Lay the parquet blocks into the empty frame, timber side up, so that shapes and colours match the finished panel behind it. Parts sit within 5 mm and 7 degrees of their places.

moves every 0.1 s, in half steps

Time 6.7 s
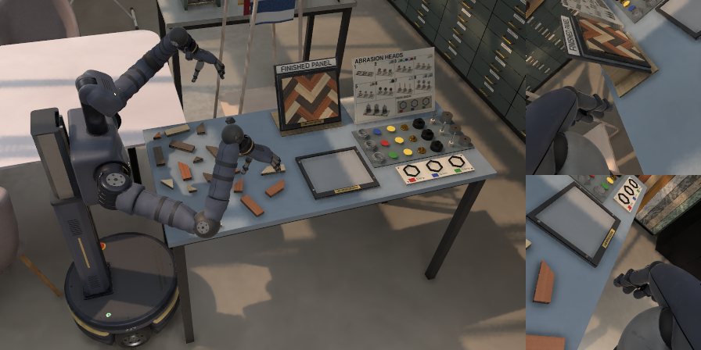C546 R511822572500600500595500530096t515488623i521606624m504606625r487607622l472604602e468835518 L457807684500600500405500470096t515512623i521394624m504394625r487393622l472396602e395814720

hold
R500496500 L500496500
R500484500e500486500 L500484500e500486500
R500470500e500470500 L500470500e500470500
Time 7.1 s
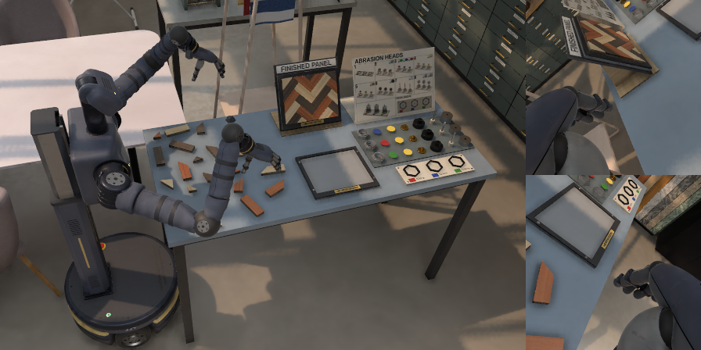C546 R511820572500600500595500530096t515488623i521606624m504606625r487607622l472604602e468834518 L457805684500600500405500469096t515512623i521394624m504394625r487393622l472396602e395813720

R498456500e500458500 L498456498e500458500
R498448500e502452502 L498448498e502452498
R500454500e502456502 L500454500e502458498
R500464500e500464502 L500464500e502466500
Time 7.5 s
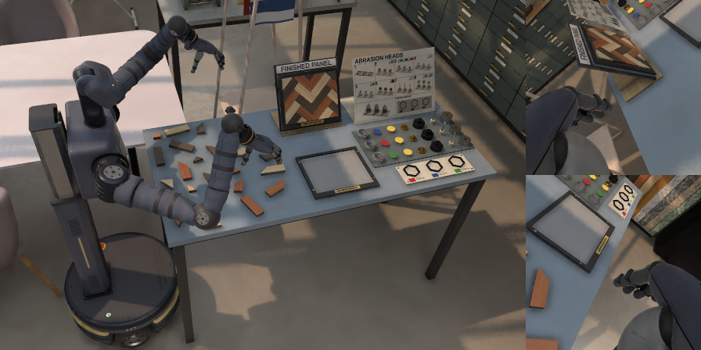C546 R511810572500600500595500530096t515488623i521606624m504606625r487607622l472604602e468824518 L457795684500600500405500470096t515512623i521394624m504394625r487393622l472396602e396804720

R500462500e500462500 L500462500e500462500
R500460500e500460500 L500460500e500460500
R500460498e500462500 L498460500e500462500
R500464500e500464500 L500466500e500464502
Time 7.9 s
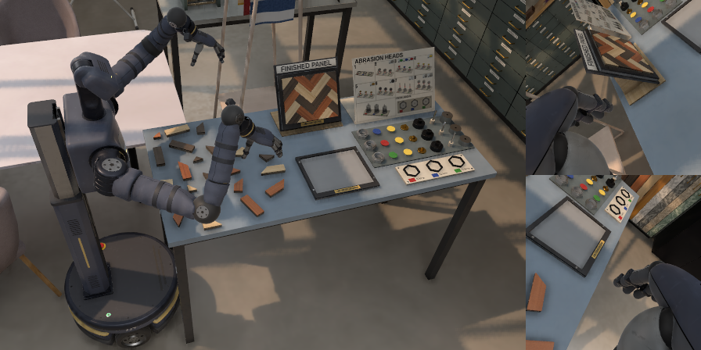C546 R511802572500600500595500530096t515488623i521606624m504606625r487607622l472604602e468816519 L457786684500600500405500470096t515512623i521394624m504394625r487393622l472396602e396795720

R500460500e500460498 L500462500e498460502
R500460500e500460498 L500460500e498458502
R500458500e500458500 L500456500e500458500
R498462500e500462498 L500462500e500462502
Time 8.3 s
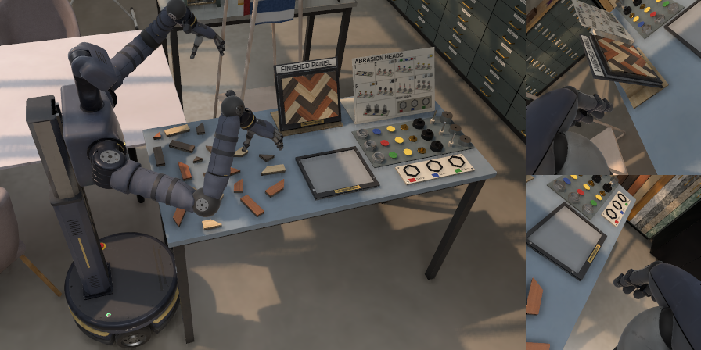C546 R511793572500600500595500530096t515488623i521606624m504606625r487607622l472604602e468808518 L457778684500600500405500470096t515512623i521394624m504394625r487393622l472396602e396787720

R498474500e498470496 L500474500e496470504
R500490500
L500498500
hold
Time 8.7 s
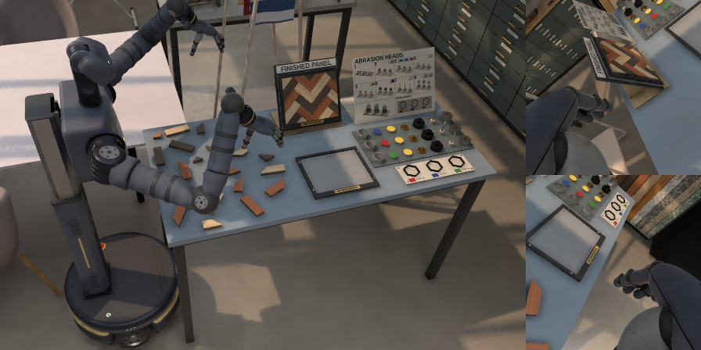C546 R511791572500600500595500530096t515488623i521606624m504606625r487607622l472604602e468804518 L457776684500600500405500470096t515512623i521394624m504394625r487393622l472396602e395783720

hold
hold
hold
B500500497
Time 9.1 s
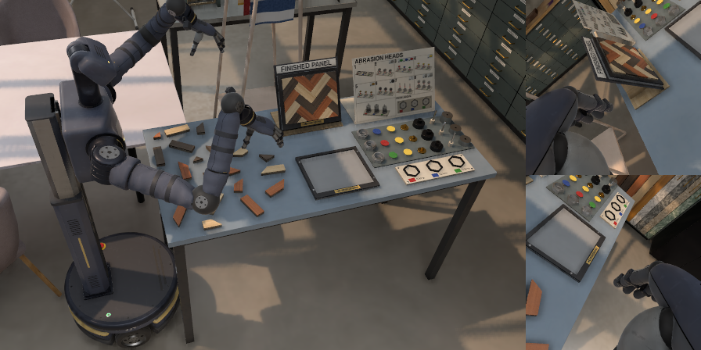C546 R511791572500600500595500530096t515488623i521606624m504606625r487607622l472604602e468804518 L457776684500600500405500470096t515512623i521394624m504394625r487393622l472396602e395783720

B500500492
B499500486
B499500480
B499500475
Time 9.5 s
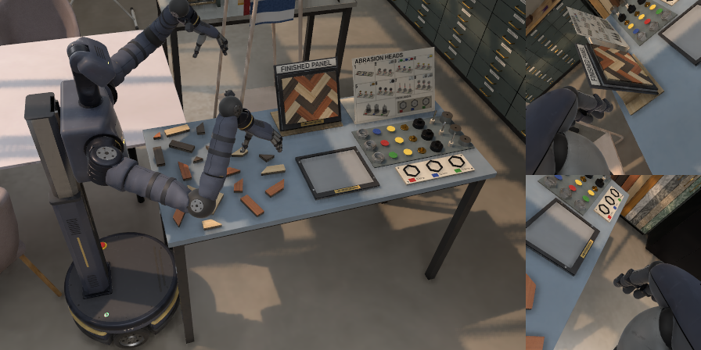C546 R510791565500600500597500526096t515488623i521606624m504606625r487607622l472604602e465804514 L461776680500600500403500474096t515512623i521394624m504394625r487393622l472396602e400783719

R500498496 B499500469
B498500464
L500500498 B498500459
R498500498 L500498496 B498500454
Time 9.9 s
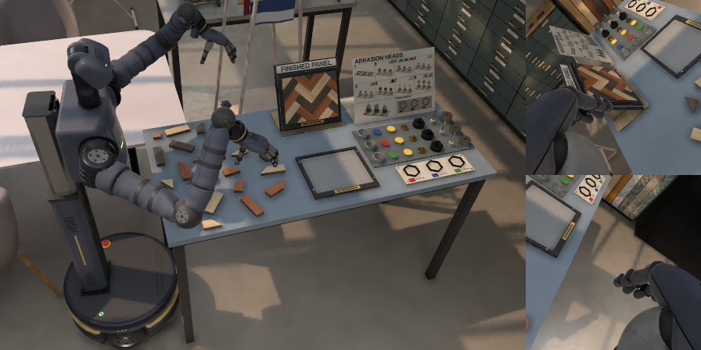C546 R506791548500600500599500515096t515488623i521606624m504606625r487607622l472604602e456804503 L470776667500600500401500485096t515512623i521394624m504394625r487393622l472396602e412783713

B498500449
B498500444
B497500440
R498500498 B497500436
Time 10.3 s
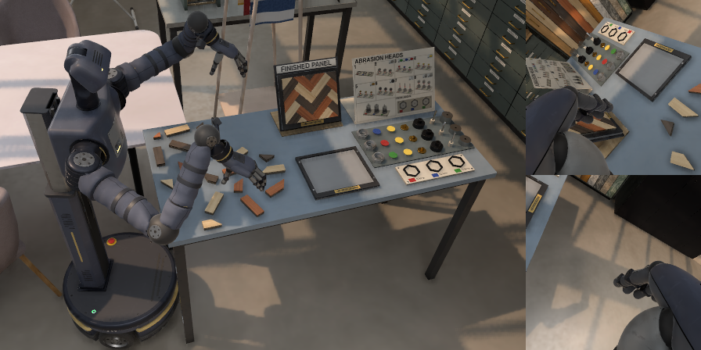C546 R496791523500600500600500498096t515488623i521606624m504606625r487607622l472604602e440804487 L480776646500600500400500502096t515512623i521394624m504394625r487393622l472396602e431783702

B497500432
B497500428
L500500498 B497500425
B497500422
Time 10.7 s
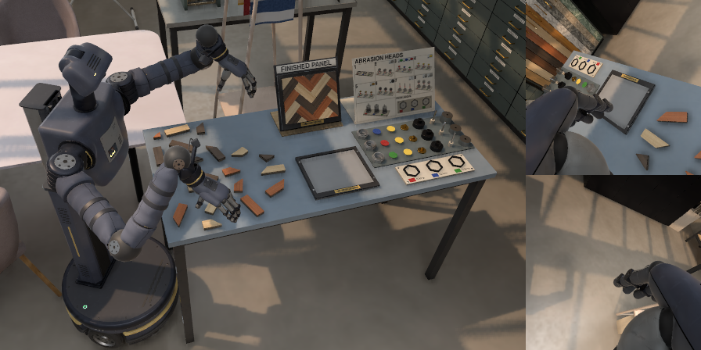C546 R477791494500600500597500477096t515488623i521606624m504606625r487607622l472604602e415804472 L488776618500600500403500523096t515512623i521394624m504394625r487393622l472396602e451783684

B496500420
B496500418
R498498500 B496500416
B496500414
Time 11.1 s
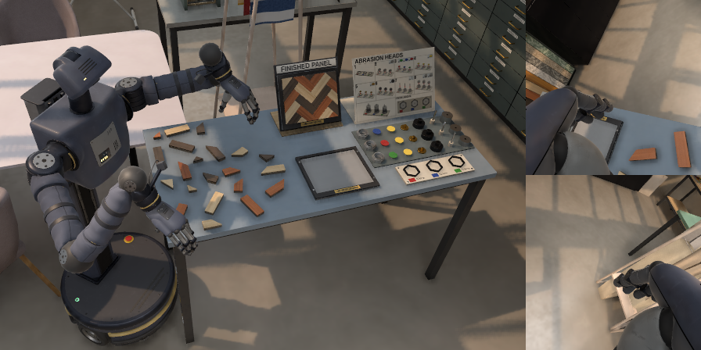C546 R448791467500600500589500454096t515488623i521606624m504606625r487607622l472604602e383804461 L489776585500600500411500546096t515512623i521394624m504394625r487393622l472396602e470783658

B496500412
B496500412
B496500411
B496500411
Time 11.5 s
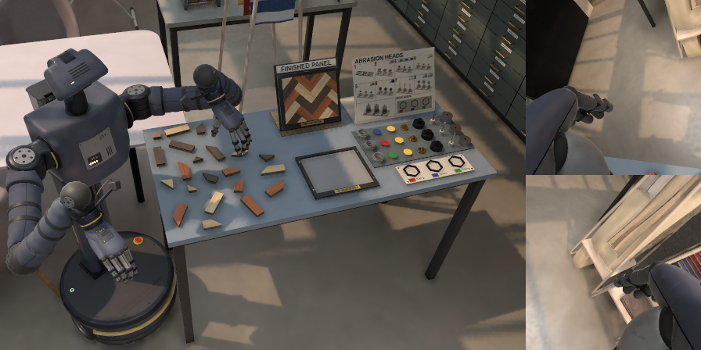C546 R412791447500600500574500433096t515488623i521606624m504606625r487607622l472604602e348804458 L482776550500600500426500567096t515512623i521394624m504394625r487393622l472396602e482783626

B496500412
B496500413
B496500414
B496500415
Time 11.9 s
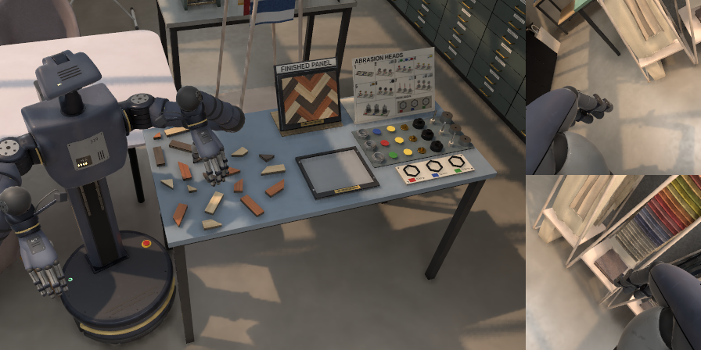C546 R373791437500600500554500416096t515488623i521606624m504606625r487607622l472604602e313804464 L466776519500600500445500584096t515512623i521394624m504394625r487393622l472396602e485783592

B496500417
B497500419
B497500422
B496500425
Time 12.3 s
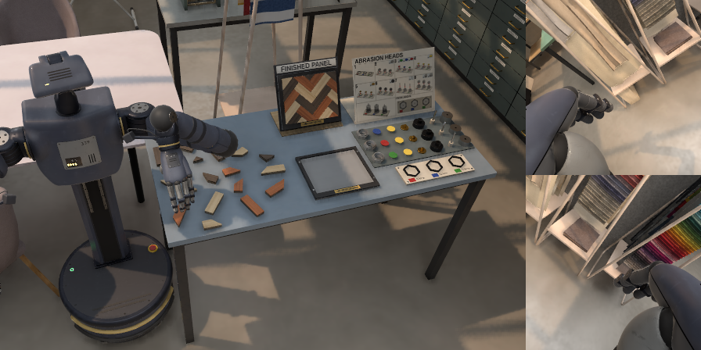C546 R335791437500600500533500406096t515488623i521606624m504606625r487607622l472604602e283804477 L445776495500600500467500594096t515512623i521394624m504394625r487393622l472396602e481783561

B496500428
B497500431
B497500436
B497500441
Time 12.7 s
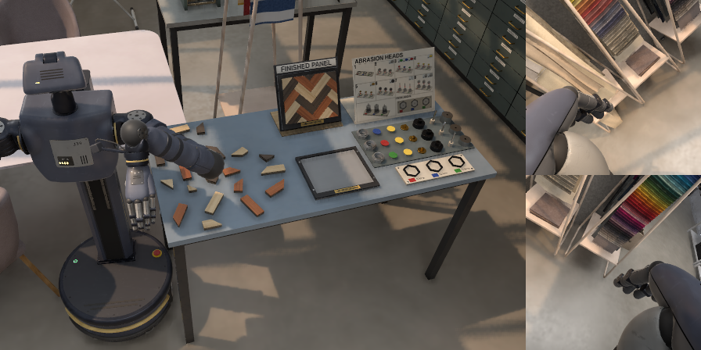C546 R304791444500600500514500401096t515488623i521606624m504606625r487607622l472604602e260804494 L423776479500600500486500599096t515512623i521394624m504394625r487393622l472396602e471783536

B497500445
B498500449
B498500454
R502500500 B498500459
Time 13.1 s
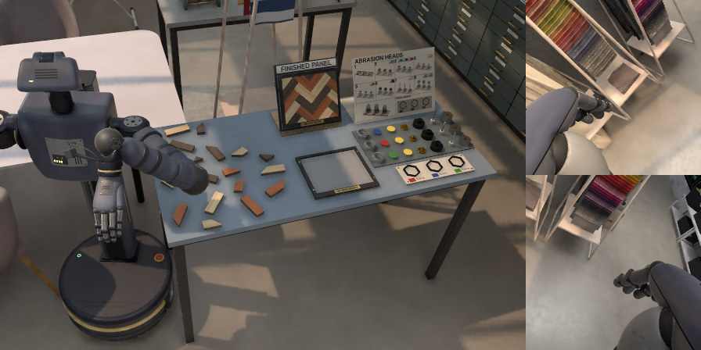C546 R282791453500600500499500400096t515488623i521606624m504606625r487607622l472604602e246804510 L406776470500600500501500600096t515512623i521394624m504394625r487393622l472396602e460783519

L502500500 B498500464
B499500470
R502498500 L504500502 B499500476
B499500481
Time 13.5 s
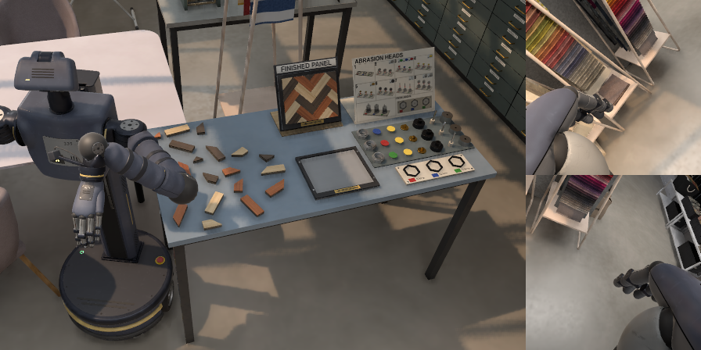C546 R271791460500600500491500400096t515488623i521606624m504606625r487607622l472604602e238804520 L395776466500600500509500600096t515512623i521394624m504394625r487393622l472396602e453783509

B499500486
R502500500 B499500492
R502500500
hold
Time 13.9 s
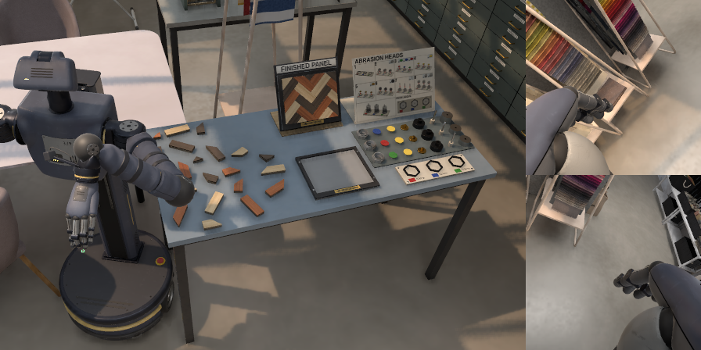C546 R268791462500600500489500401096t515488623i521606624m504606625r487607622l472604602e236804523 L392776465500600500511500599096t515512623i521394624m504394625r487393622l472396602e451783507

L502500500
hold
hold
hold
B506500500
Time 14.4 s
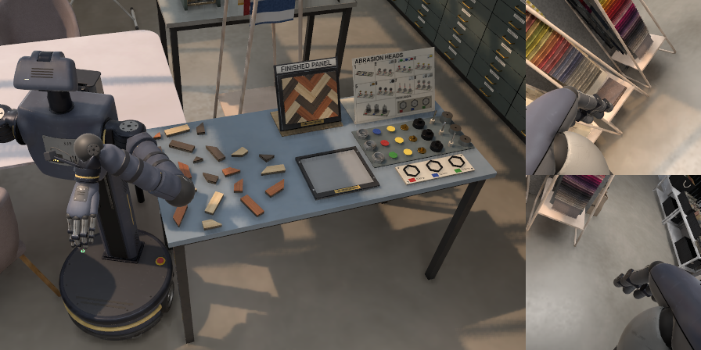C546 R268791462500600500489500401096t515488623i521606624m504606625r487607622l472604602e236804523 L393776465500600500511500599096t515512623i521394624m504394625r487393622l472396602e451783507

B518500500
B532500500
B545500502
B554500502
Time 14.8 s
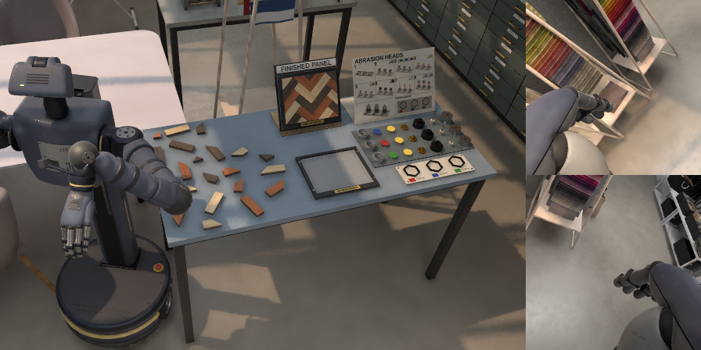C546 R267791451500600500488500401096t515488623i521606624m504606625r487607622l472604602e235804512 L391775454500600500511500599096t515512623i521394624m504394625r487393622l472396602e449783495

B559500502
B559500501
B556500501
B548500500
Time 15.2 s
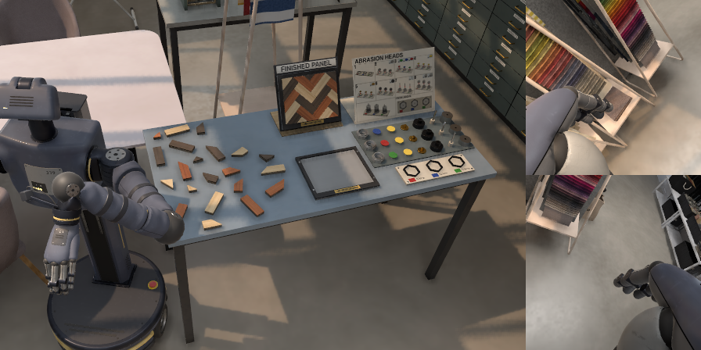C546 R264791425500600500489500401096t515488623i521606624m504606625r487607622l472604602e232804487 L388776428500600500511500599096t515512623i521394624m504394625r487393622l472396602e446783470

B536500500
B522500500
B509500501
B503500502
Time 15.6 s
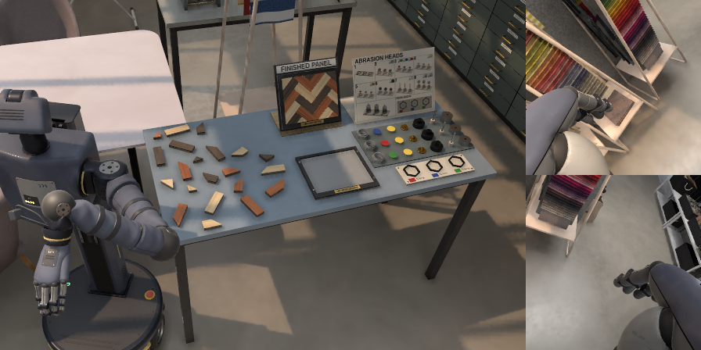C546 R263792413500600501489501401096t515488623i521606624m504606625r487607622l472604602e231804476 L387776417500600501511499599096t515512623i521394624m504394625r487393622l472396602e446783460

B504500505
B508500510
B511500515
B514501520
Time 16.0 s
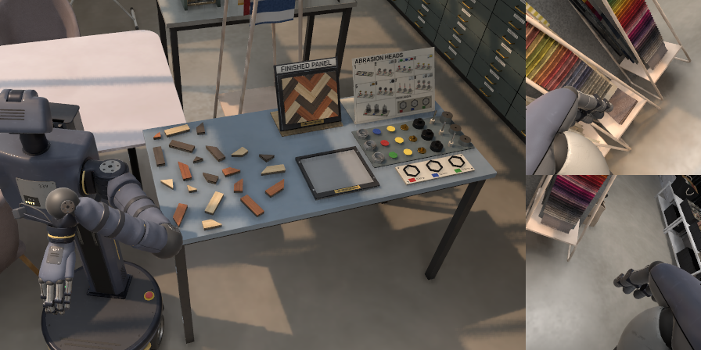C546 R266791409500600500492500400096t515488623i521606624m504606625r487607622l472604602e233804470 L391775417500600500508500600096t515512623i521394624m504394625r487393622l472396602e448783460

B517501525
R504498502 L504498504 B520501529
B523501532
B526501536
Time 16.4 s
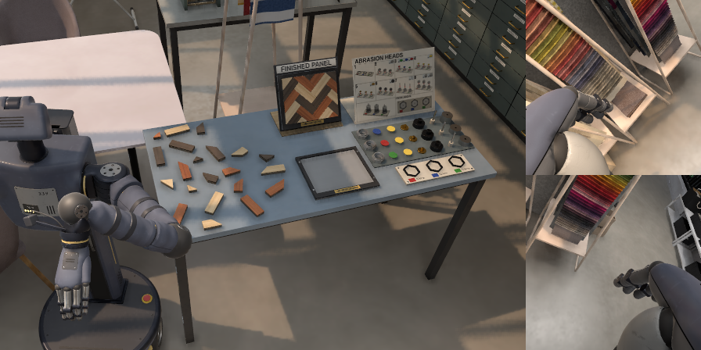C546 R278791395500600500500500400096t515488623i521606624m504606625r487607622l472604602e239804453 L401775414500600500500500600096t515512623i521394624m504394625r487393622l472396602e454783461

B529501540
B532502545
B534502549
L504500502 B536502551
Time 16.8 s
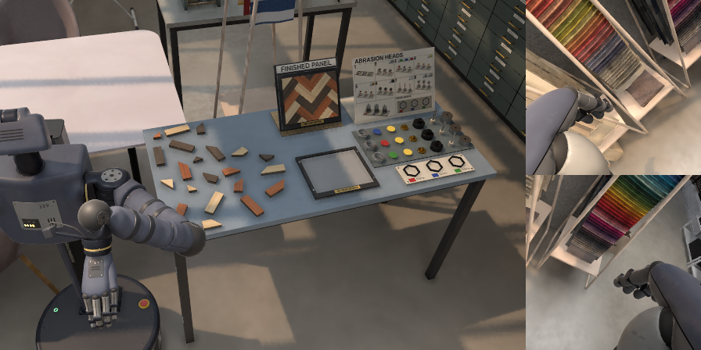C546 R299791374500600500513500401096t515488623i521606624m504606625r487607622l472604602e253804427 L418776409500600500487500599096t515512623i521394624m504394625r487393622l472396602e464783463

B539502553
R502500500 B542502558
B544503561
B546503565
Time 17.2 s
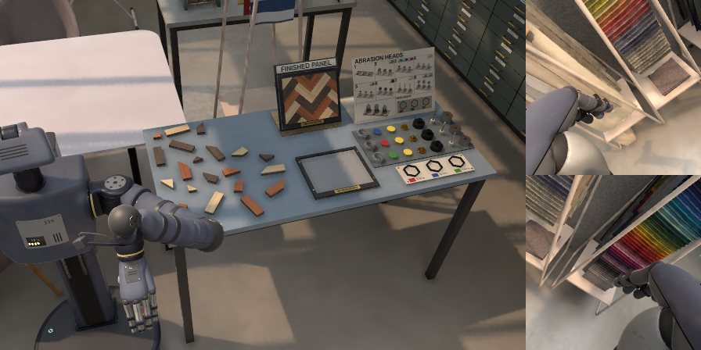C546 R328791352500600500530500405096t515488623i521606624m504606625r487607622l472604602e274804396 L440775406500600500470500595096t515512623i521394624m504394625r487393622l472396602e477783468

B548503567
B550504570
B552504573
B554504574
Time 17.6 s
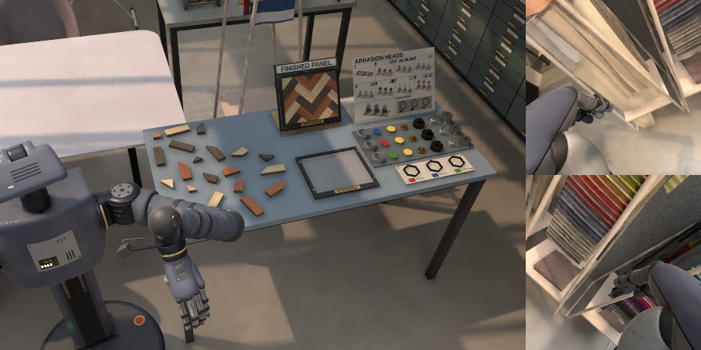C546 R370791333500600500549500413096t515488623i521606624m504606625r487607622l472604602e308804363 L468775409500600500450500587096t515512623i521394624m504394625r487393622l472396602e491783477

B555504576
B556505579
L502500504 B558505581
B559505582
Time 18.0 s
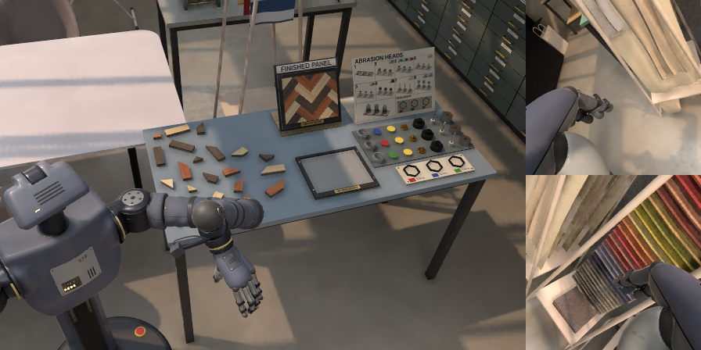C546 R421791321500600500568500427096t515488623i521606624m504606625r487607622l472604602e353804337 L498775418500600500431500573096t515512623i521394624m504394625r487393622l472396602e504783490

B560505583
B561505584
R502498502 B561505585
B562506587
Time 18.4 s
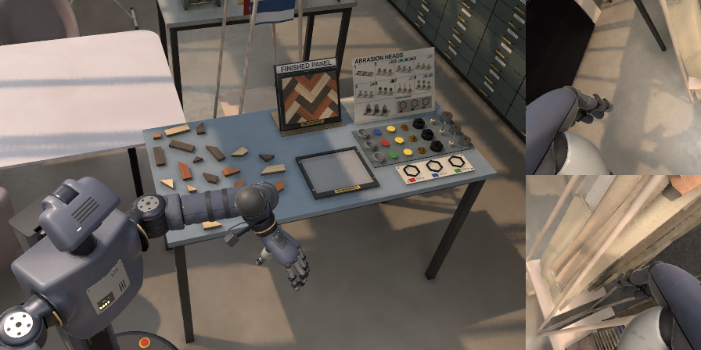C546 R476791322500600500584500446096t515488623i521606624m504606625r487607622l472604602e407804320 L526776436500600500415500553096t515512623i521394624m504394625r487393622l472396602e514783506

B562506588
B563506587
B563506587
L500500502 B563506587
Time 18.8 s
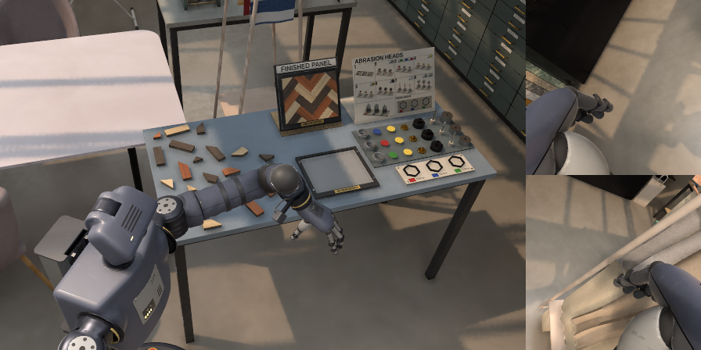C546 R532791339500600500596500471096t515488623i521606624m504606625r487607622l472604602e466804318 L550776462500600500404500529096t515512623i521394624m504394625r487393622l472396602e520783526

B562506586
B562506585
B561506584
B561506583
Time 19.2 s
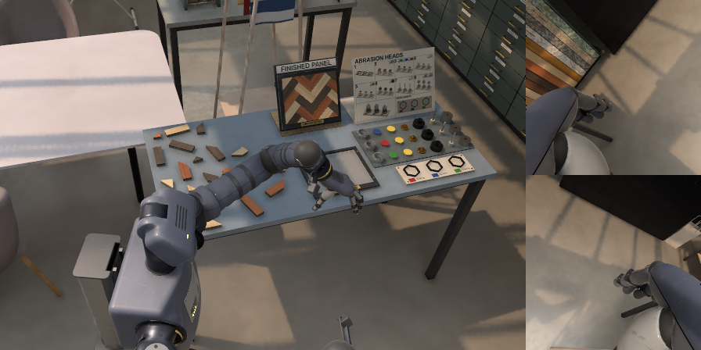C546 R582791369500600500600500497096t515488623i521606624m504606625r487607622l472604602e523804332 L566776493500600500400500502096t515512623i521394624m504394625r487393622l472396602e520783547

B560506581
B559505579
B558505576
B557505575
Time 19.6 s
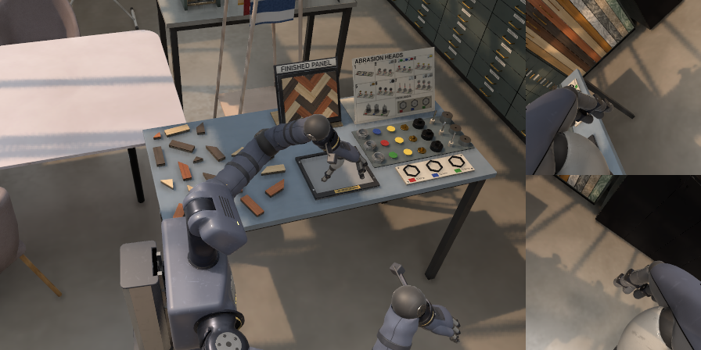C546 R620791410500600500597500523096t515488623i521606624m504606625r487607622l472604602e572804359 L574776526500600500403500477096t515512623i521394624m504394625r487393622l472396602e515783566

B555504574
B553504570
B552504569
R496498498 B551504567
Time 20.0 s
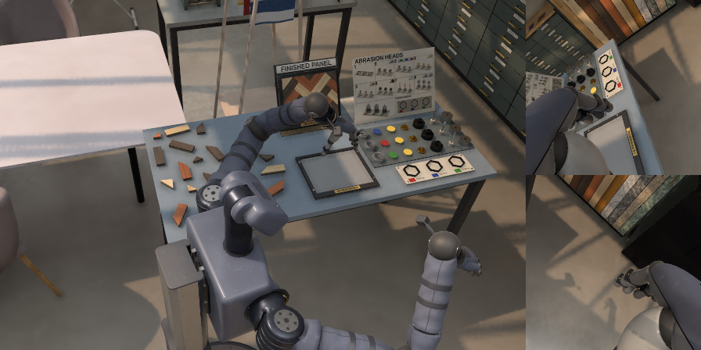C546 R644791454500600500590500545096t515488623i521606624m504606625r487607622l472604602e610804394 L573776556500600500411500455096t515512623i521394624m504394625r487393622l472396602e506783582

B549503563
B546503560
B544502558
B542502555
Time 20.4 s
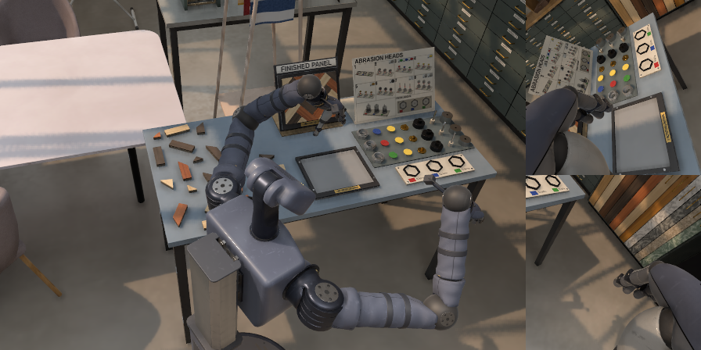C546 R657791496500600500579500561096t515488623i521606624m504606625r487607622l472604602e635804430 L567776582500600500421500438096t515512623i521394624m504394625r487393622l472396602e496783594

L498498498 B540502552
B538502550
B535501545
B532501541
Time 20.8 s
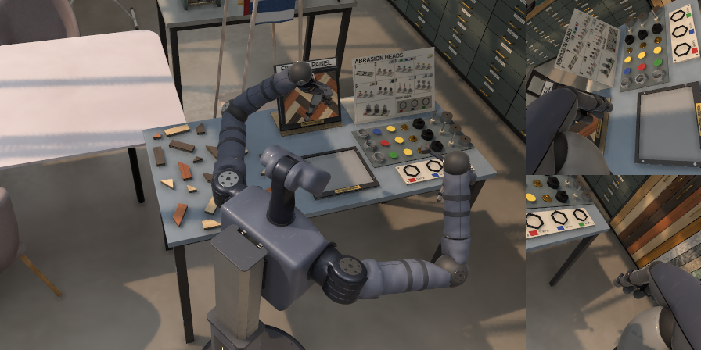C546 R661791531500600500568500573096t515488623i521606624m504606625r487607622l472604602e650804462 L558776601500600500432500427096t515512623i521394624m504394625r487393622l472396602e487783602

B530501539
R498498496 B527501536
B524501531
R500500498 L500500498 B522500528
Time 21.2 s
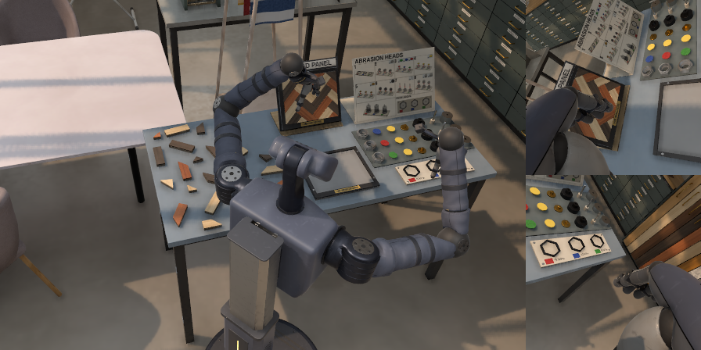C546 R660791557500600500559500581096t515488623i521606624m504606625r487607622l472604602e657804487 L550776614500600500441500419096t515512623i521394624m504394625r487393622l472396602e479783607

B519500524
B516500521
B513500518
R500498496 L500498498 B510500515
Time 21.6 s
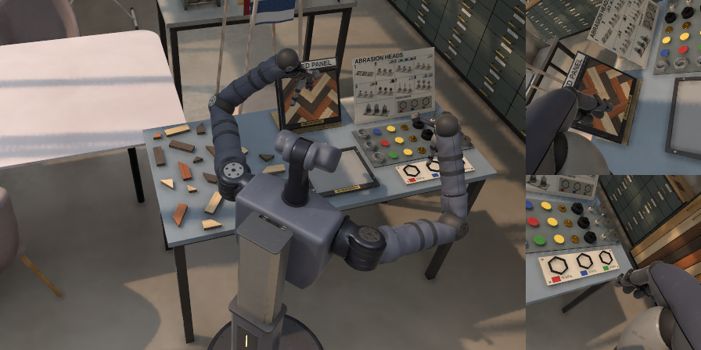C546 R659791571500600500554500584096t515488623i521606624m504606625r487607622l472604602e661804501 L546776622500600500446500416096t515512623i521394624m504394625r487393622l472396602e475783610

B506500511
B503500508
hold
hold
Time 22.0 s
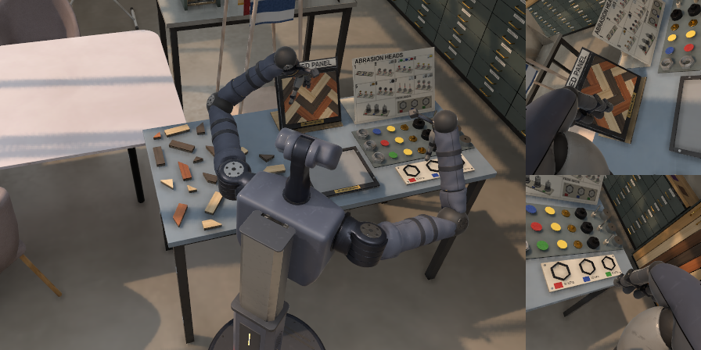C546 R659791575500600500552500585096t515488623i521606624m504606625r487607622l472604602e662804505 L544776623500600500448500415096t515512623i521394624m504394625r487393622l472396602e474783610

hold
hold
hold
hold
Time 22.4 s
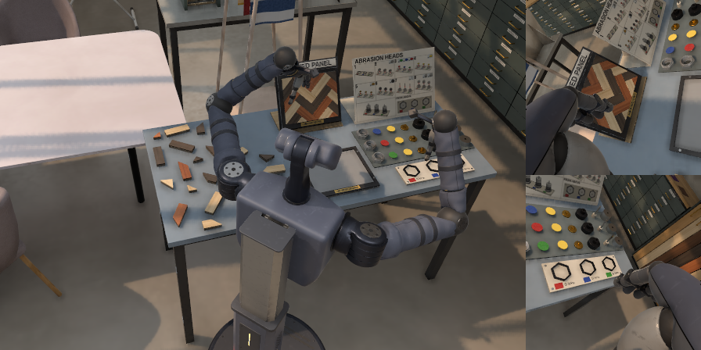C546 R658791575500600500552500585096t515488623i521606624m504606625r487607622l472604602e661804505 L544776623500600500448500414096t515512623i521394624m504394625r487393622l472396602e474783610

hold
hold
Lr500501500
Li501500500m501500500r500518501l500505503
Li502500500r500547490l503533506
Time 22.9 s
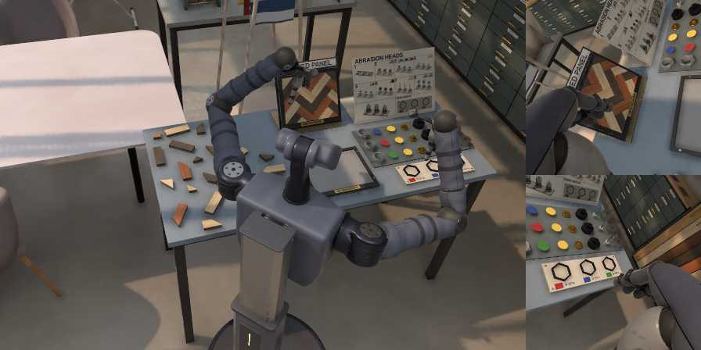C546 R658791575500600500552500585096t515488623i521606624m504606625r487607622l472604602e661804505 L544776623500600500448500414096t515512623i522394624m504394625r487404623l472399604e473783610

Lm502500500r502563461l507560489
Li502500500r503545449l507558460
Lr502520460l503531454
Ll501506468
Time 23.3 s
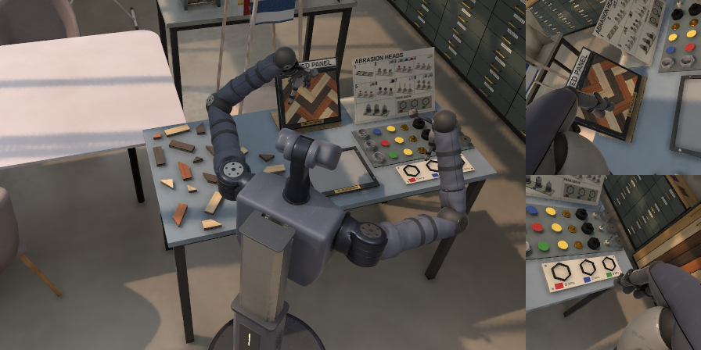C546 R658791575500600500552500585096t515488623i521606624m504606625r487607622l472604602e661804505 L544776623500600500448500414096t515512623i524395624m506394625r490460572l478462567e473783610

Lr500501496l501499491
Lt500497501i500506501m500503500r500500495l500500496
L494504502500498500500t500489501i500515501m500512500l500500498
L484512506500494500500t500489501i500514501m500512500e478498494
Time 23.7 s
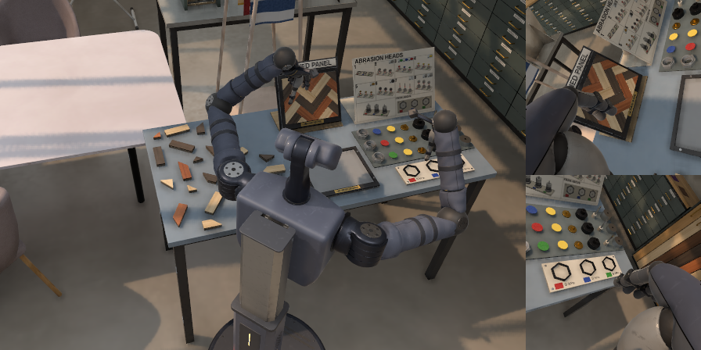C546 R658791575500600500552500585096t515488623i521606624m504606625r487607622l472604602e661804505 L543776624500600500449500414087t515505625i524405626m506401625r490460567l478461560e473783610

L468524514500488500500t500488500i500511500m500512500e448498487
L450536523500482500500t500489500i500511500m500512500e426496477
L430550533500480500500t500487500i500511500m500512500e403502465
L415564541500480500500t500487500i500505500m500512500e397518457
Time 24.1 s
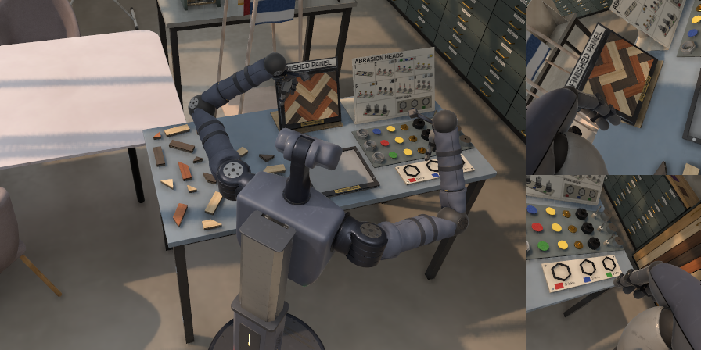C546 R658791575500600500552500586096t515488623i521606624m504606625r487607622l472604602e661804505 L531785629500600500461500408059t515491624i524419626m506416625r490460567l478461560e459783605

L407572545500480498500t500495500i500505500m500505500
L405574547500480500500t500497500m500504500
L405572547500480500500i500501500m500501500
L407572545500480500500t500491499i500504499m500505499r500499498l501500499
